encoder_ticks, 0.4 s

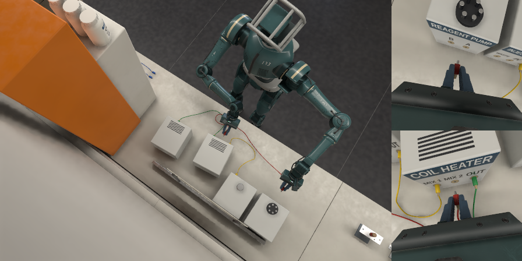R joints 62 0 -84 92 -150 83 69, 463 129 88, 54 19 -82, 34 -94 1, 12. L joints 105 89 -117 87 -97 50 17, 463 598 133, 47 12 -88, 27 -96 1, 13. Torso joints 504. Base. Camera 862 407 1711, -16 -24 -96, -74 67 -5
2759,2050,1088,3089,339,2990,2831,12,3248,3063,712,3035,947,2617,2240,13,504,0,0,2048

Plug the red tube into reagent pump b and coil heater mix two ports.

2754,2022,1058,2997,330,2925,2836,0,3195,3004,696,2878,1101,2551,2041,0,504,0,0,2048
